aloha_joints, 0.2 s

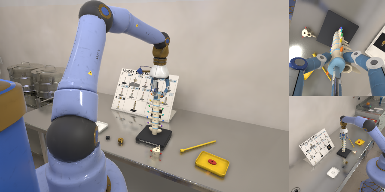R joints -9 35 -47 84 25 72 -18, 527 -185 236, 0 0 -100, 93 -38 0, 23, tips 0 -20 147, 19 10 146, -15 8 147. Torso joints 530. Base. Camera -270 -190 525, 93 8 -35, 10 -99 4
[-0.166, 0.603, -0.817, 1.466, 0.444, 1.265, -0.312, 0.16, 0.000, -0.020, 0.147, 0.019, 0.010, 0.146, -0.015, 0.008, 0.147, 0.530, 0.000, 0.000, 0.000]

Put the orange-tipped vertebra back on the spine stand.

[-0.166, 0.602, -0.817, 1.468, 0.444, 1.264, -0.312, 0.19, 0.000, -0.022, 0.147, 0.020, 0.012, 0.146, -0.017, 0.009, 0.147, 0.530, 0.000, 0.000, 0.000]
